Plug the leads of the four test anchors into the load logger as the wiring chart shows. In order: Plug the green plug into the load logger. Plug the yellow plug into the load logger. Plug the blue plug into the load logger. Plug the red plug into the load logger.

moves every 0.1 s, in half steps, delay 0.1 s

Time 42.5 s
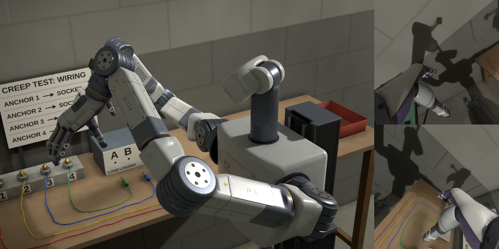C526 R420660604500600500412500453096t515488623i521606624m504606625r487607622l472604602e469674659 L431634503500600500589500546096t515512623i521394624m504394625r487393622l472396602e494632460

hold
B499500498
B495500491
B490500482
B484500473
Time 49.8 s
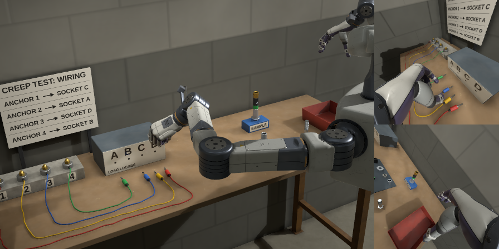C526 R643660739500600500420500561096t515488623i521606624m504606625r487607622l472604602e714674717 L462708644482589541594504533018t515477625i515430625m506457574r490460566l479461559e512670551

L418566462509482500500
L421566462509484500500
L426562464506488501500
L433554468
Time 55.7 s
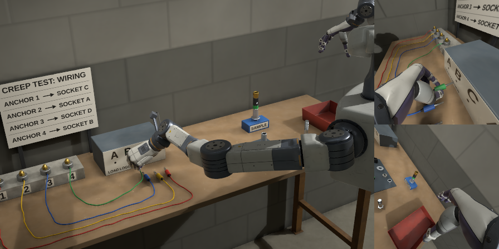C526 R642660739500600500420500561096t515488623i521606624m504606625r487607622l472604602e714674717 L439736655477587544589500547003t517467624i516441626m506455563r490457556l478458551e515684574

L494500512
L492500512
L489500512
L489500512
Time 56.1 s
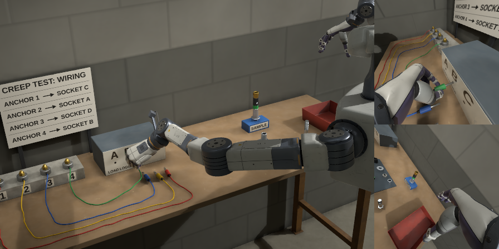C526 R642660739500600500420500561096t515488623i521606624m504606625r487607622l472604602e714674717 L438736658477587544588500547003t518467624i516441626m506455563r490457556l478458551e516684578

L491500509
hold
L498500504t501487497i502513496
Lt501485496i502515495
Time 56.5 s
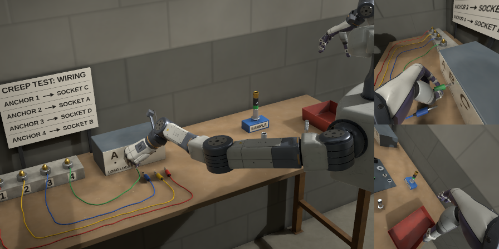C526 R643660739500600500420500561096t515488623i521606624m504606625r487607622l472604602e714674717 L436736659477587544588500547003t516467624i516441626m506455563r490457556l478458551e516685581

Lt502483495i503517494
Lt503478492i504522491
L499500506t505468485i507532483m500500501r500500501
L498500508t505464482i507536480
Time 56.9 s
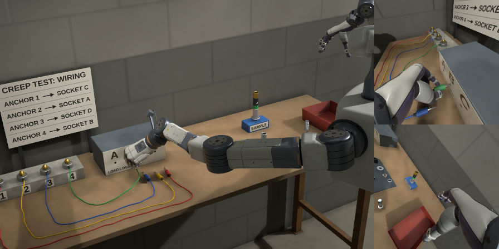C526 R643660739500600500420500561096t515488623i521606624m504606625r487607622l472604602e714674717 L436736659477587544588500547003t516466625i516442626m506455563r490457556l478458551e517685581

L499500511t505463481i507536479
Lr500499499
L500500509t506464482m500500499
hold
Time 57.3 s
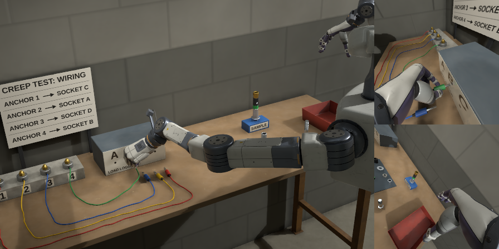C526 R643660739500600500420500561096t515488623i521606624m504606625r487607622l472604602e714674717 L435735660477587544588500547001t515465624i516442626m506455563r490457556l478458551e517685583

L501500507
hold
L499500511
L497500514
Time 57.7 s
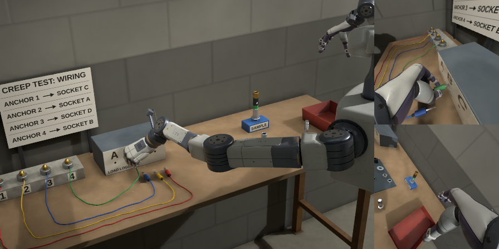C526 R643660739500600500420500561096t515488623i521606624m504606625r487607622l472604602e714674717 L435735660476587544588500547001t516465624i516442626m506455562r490457556l478458551e517685583

L497500519
L496502521
L494502524
L493502526
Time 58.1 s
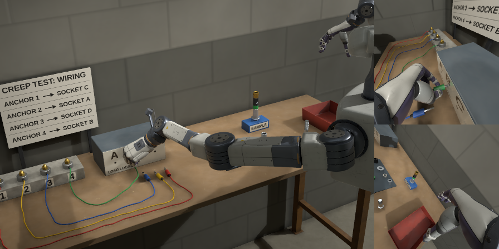C526 R643660738500600501420500560096t515488623i521606624m504606625r487607622l472604602e714674717 L435735662476587544588500547001t514465624i516442626m506455562r490457556l478458551e518685587

L492506529t510464482
L491506527
L495506522t507464482
hold
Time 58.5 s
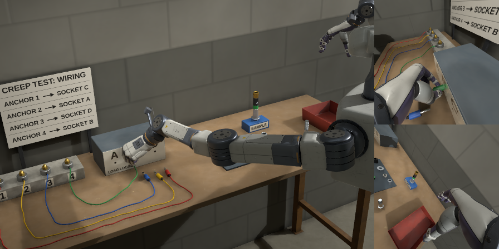C526 R643660738500600501420499561096t515488623i521606624m504606625r487607622l472604602e714674717 L433735664476587543588500547001t513465624i516442625m506455562r490457556l478458551e521684592

L501506507
L504506497
L505508496
hold
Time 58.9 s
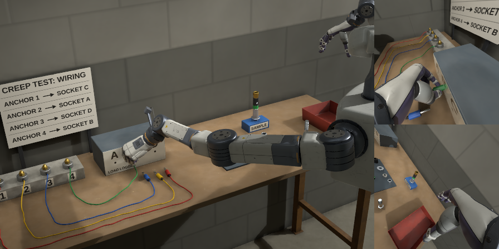C526 R643660739500600500420500561096t515488623i521606624m504606625r487607622l472604602e714674717 L433735664476587544588500547001t513465624i516442625m506455562r490457556l478458551e520684590

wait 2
Lt504470487i505530485
Lt502488496i502512496
Lt500501500i500499500
Lt500503500i499497500
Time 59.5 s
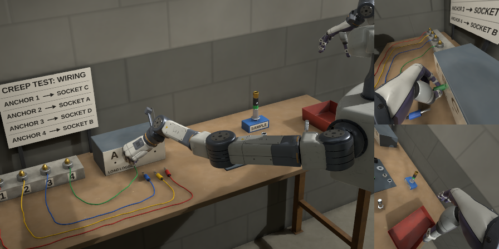C526 R643660739500600500420500561096t515488623i521606624m504606625r487607622l472604602e714674717 L434735664476586544588500547002t514465624i517442626m506455562r490457556l478458551e519685589

Lt500505500i499496500
Lt500512499i499488499m500500502r500501502l500500502
Lt501510500i499488499m500501507r500502506l500501504
Lt501506500i499493499m500501505r500502504l500501503
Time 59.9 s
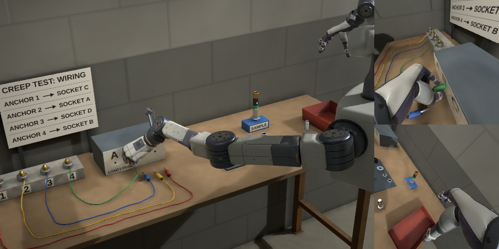C526 R642660739500600500420500561096t515488623i521606624m504606625r487607622l472604602e714674717 L434736664477587544588500547011t514471624i516435626m506455563r490457556l478458551e519685589

Li500499500m500500506r500503504l501502505
Li500502500m500500506r500502504l500501503
Lt500499500l500500503
Lm500500502l500500502
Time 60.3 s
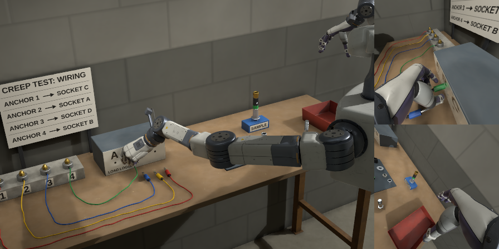C526 R643660739500600500420500561096t515488623i521606624m504606625r487607622l472604602e714674717 L434736664477587544589500547020t515478624i515429625m506456571r490461562l478460557e519685589

L500498500m500500501r500499502
L503492495
L506484488
L519474476l501501501e478484451
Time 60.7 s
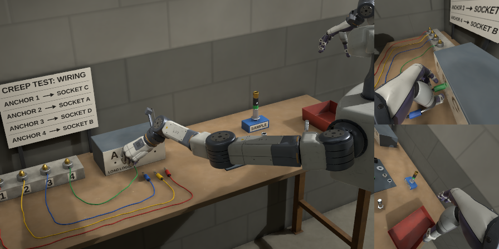C526 R643660739500600500420500561096t515488623i521606624m504606625r487607622l472604602e714674717 L434735663477587544589500547019t515477624i515429625m506457574r490460565l478460559e519685588

L538472466500498500500e475478426
L561488459
L582510459
L587522462
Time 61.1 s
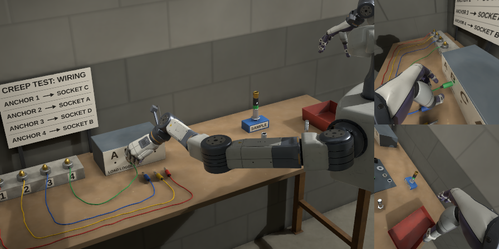C526 R642660739500600500420500561096t515488623i521606624m504606625r487607622l472604602e714674717 L442731657476587544588501548019t515477624i515429625m506457574r490460566l479461560e514682574

L581526465501498498500e495508439
L569522470
L555518476
L540514484
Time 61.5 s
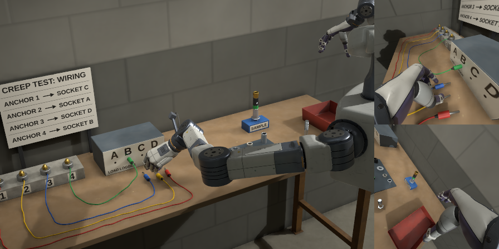C526 R642660739500600500420500561096t515488623i521606624m504606625r487607622l472604602e714674717 L457735650475586544588500548019t515477624i515429625m506457574r490460566l479461560e513684561

L522508491
L511504497
hold
hold
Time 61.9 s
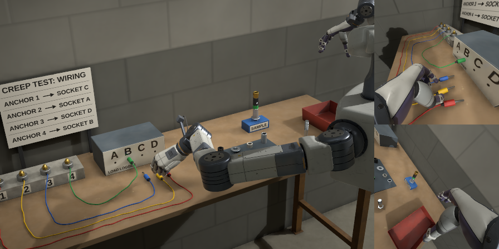C526 R642660739500600500420500561096t515488623i521606624m504606625r487607622l472604602e714674717 L464737647476586544587500548019t515477624i515429625m506457574r490460566l479461560e513685557

hold
L497508501
L494516504
L491528504
L489536503499498502500
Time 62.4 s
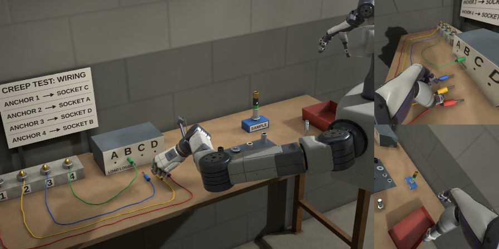C526 R643660739500600500420500561096t515488623i521606624m504606625r487607622l472604602e714674717 L463739648476587544588500548019t515477624i515429625m506457574r490460566l479461560e513685558

L494536504e502510514
L496530503
L498520504
L499514502
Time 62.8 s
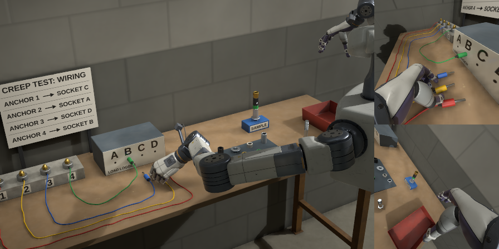C526 R642660739500600500420500561096t515488623i521606624m504606625r487607622l472604602e714674717 L462746648475586543587501549019t515477624i515429625m506457574r490460566l479461560e514688560

hold
L500508500498500499500
L499508502
Lt499496499i500505499m500500499r500500499l500500499
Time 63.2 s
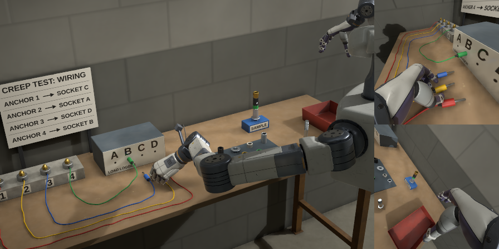C526 R643660739500600500420500561096t515488623i521606624m504606625r487607622l472604602e714674717 L462746648475586544587500549018t516476624i515429625m506457574r490460566l479461560e514688560

Lt500490498i501510498m500500497r500500497l500500497
Lt501483496i502516496l501500497
L498508499t500481495i502516496m500500497r500500497
Lt500485496i502512497m500500497r500500497l501499497
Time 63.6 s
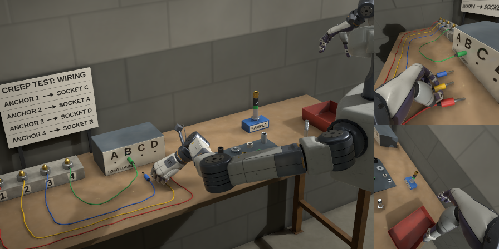C526 R643660739500600500420500561096t515488623i521606624m504606625r487607622l472604602e714674717 L462747649475587543587500549003t517466622i516440623m507457571r490460563l479461557e514689561

Li502512496m500500497
Lt500486496i502514496m500500497r500500497l500500498
L500508500t500485495i502515495m500500497r500499497l500500498
Lm500500497l500500498
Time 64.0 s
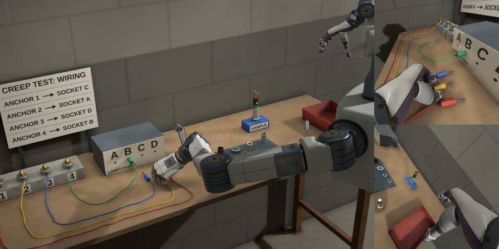C526 R643660739500600500420500561096t515488623i521606624m504606625r487607622l472604602e714674717 L462746649475586543587501549002t518465623i517440624m507457567r490460560l479461554e514689561

Lm500500497r500499498l500499498
hold
Lm500499498r499499498l500499499
L500506500
L500496500
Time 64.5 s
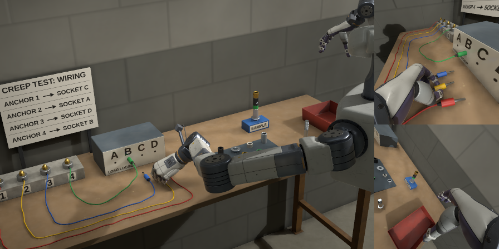C526 R643660739500600500420500561096t515488623i521606624m504606625r487607622l472604602e714674717 L462746648475586543587501549002t518465623i517441624m507456563r490459557l478459552e514689561

L500482500t499485495m500499500r500498499l500499499
L497454501t499486496i501513495
L497432501t500493499i500507498
L486430497t501495499i500505499e495466493
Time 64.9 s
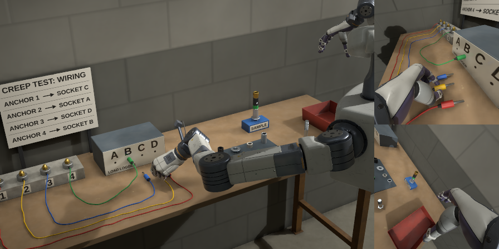C526 R642660739500600500420500561096t515488623i521606624m504606625r487607622l472604602e714674717 L462740649475587543587501549003t516465623i516440624m507455563r490457556l478458551e514687560

L469444495500502500500e496468495
L439466491t501493498i501507498
L416488488501502498500i501508498
L399496486500502500500
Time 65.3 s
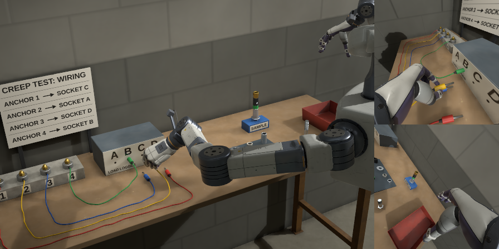C526 R643660739500600500420500561096t515488623i521606624m504606625r487607622l472604602e714674717 L453730647476587543588501548003t516466624i516439624m507455563r490457556l478458551e513681559

L397500486500502500500t501491497i502510497
L409502489500502500500t501489497i502512496
L427506494t501487496i502513495
L447516502t501485495i502515494
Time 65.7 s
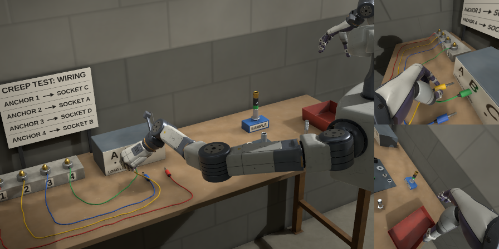C526 R642660739500600500420500561096t515488623i521606624m504606625r487607622l472604602e714674717 L433731645477587544588499547003t516466624i516440625m507455563r490457556l478458551e513682565

L469526509501500503500t502483494i503517494
L486524511t502481493i503517493
L493516510t501485495i502514495
Lt500491497i501508497
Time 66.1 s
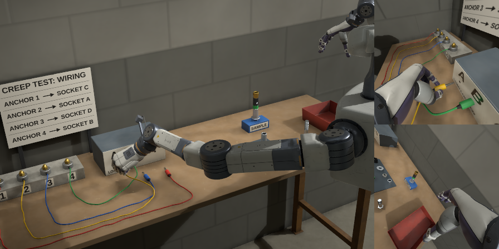C526 R642660739500600500420500561096t515488623i521606624m504606625r487607622l472604602e714674717 L427735646477587544588500547002t516465624i516441624m507455563r490457556l478458551e514684573

Lt501493498i501506498
hold
Li501507498
L499502502t500493498
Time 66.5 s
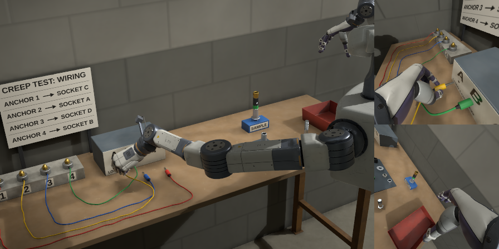C526 R643660739500600500420500561096t515488623i521606624m504606625r487607622l472604602e714674717 L427735647476587544588500547003t517466624i516440625m507455563r490457556l478458551e515684574

L498502508
L495502513
L494500517
L493500514
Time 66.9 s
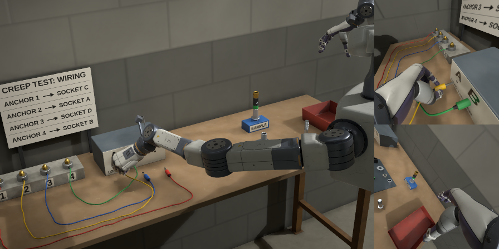C526 R642660739500600500420500561096t515488623i521606624m504606625r487607622l472604602e714674717 L426736648476587544588500547003t516466624i516440625m507455563r490457556l478458551e515685576

L494500515
L493500514
L492500516
L493500514
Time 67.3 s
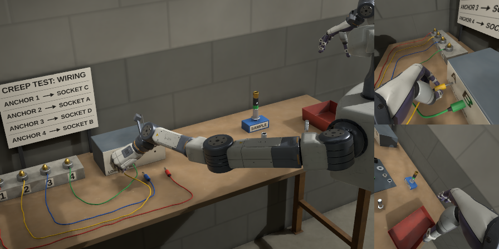C526 R642660739500600500420500561096t515488623i521606624m504606625r487607622l472604602e714674717 L424736651476587544588500547003t516466624i516440625m507455563r490457556l478458551e517685582

L495500509
Lt502492498i502509497
Lt503489497i502511496
L500500504t503487496i502513495
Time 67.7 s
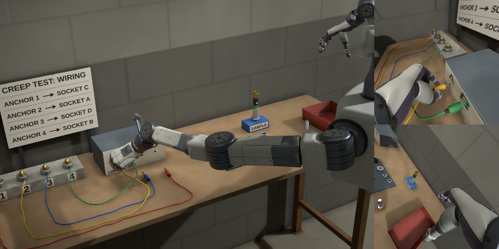C526 R643660739500600500420500561096t515488623i521606624m504606625r487607622l472604602e714674717 L424736653476587544588500547003t515466624i516440625m507455563r490457556l478458551e518685587

Lt503485495i502515495
Lt503479492i503520492
L501500507t505468485i506530485r500500501l500500501
L500500509t506466483i507532483
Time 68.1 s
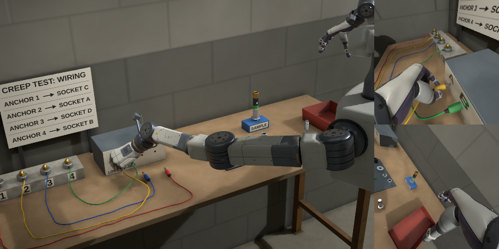C526 R643660739500600500420500561096t515488623i521606624m504606625r487607622l472604602e714674717 L424735653476587544588500547002t515465624i516441624m507455563r490457556l478458551e518685587

L500500509
Li507532482r500500499l501500500
L499500506
hold
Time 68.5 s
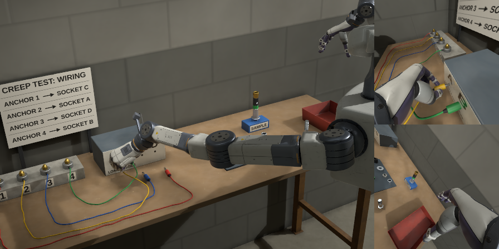C526 R643660739500600500420500561096t515488623i521606624m504606625r487607622l472604602e714674717 L424735654476587544588500547001t516464623i516441624m507455563r490457556l478458551e519684589

hold
L499502506
L499502511
L499502515
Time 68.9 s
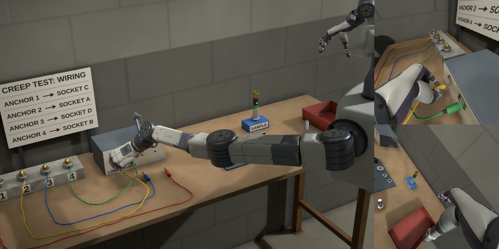C526 R643660739500600500420500561096t515488623i521606624m504606625r487607622l472604602e714674717 L423735654476587544588500547001t516464623i516441624m507455563r490457556l478458551e520684590

L495502518
L496502521
Le532494559
hold
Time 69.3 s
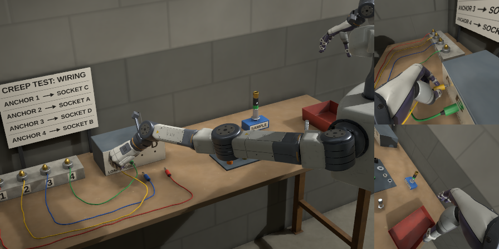C526 R643659738500600501420499560096t515488623i521606624m504606625r487607622l472604602e714674717 L423735655476587544588500547001t514464623i516441624m507455563r490457556l478458551e524684598

hold
hold
L502504514
L503504517t510467483i507531483
L503506517
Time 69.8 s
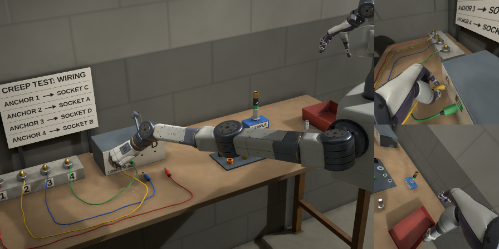C526 R643659738500600501420499561096t515488623i521606624m504606625r487607622l472604602e714674717 L422735655476587543588500548001t513464623i516441624m507455563r490457556l478458551e526683602

L503506517e497504496
L504506513500502500500
hold
hold
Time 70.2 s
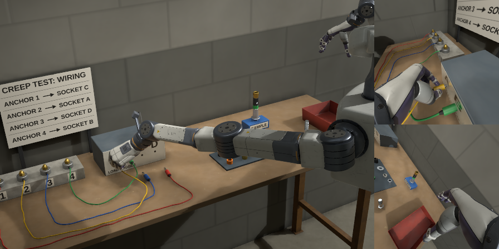C526 R643660738500600501420500561096t515488623i521606624m504606625r487607622l472604602e714674717 L422735656476587543588501547000t515463623i516441624m507455563r490457556l478458551e525683601

hold
L503502508t507475489i505525489
L509504500t502491497i501509497e464500430
L511506497t499502500i500499500
